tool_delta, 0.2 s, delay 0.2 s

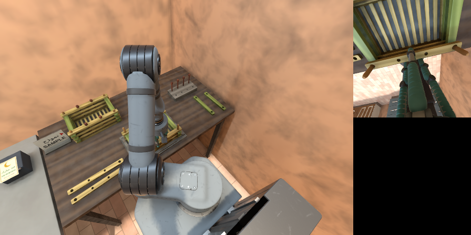R -89 775 414, 0 100 0, 40 0 92, 35. Base. Camera 860, 0 80 59, 100 0 0

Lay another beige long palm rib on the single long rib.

R500500501500500500512 B500500500
